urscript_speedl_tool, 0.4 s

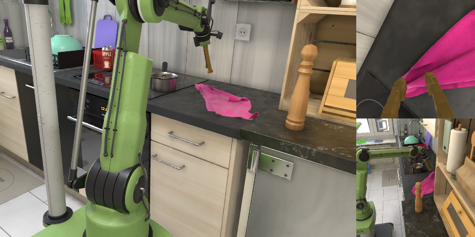R 165 283 1445, 26 90 35, 14 33 -93, 32. Camera 1312, 2 36 93, 100 -5 0

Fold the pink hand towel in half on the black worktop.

speedl(in_tool([0.092, 0.135, -0.126, -0.57, -0.30, 0.75]), a=5)
rq_move(167)
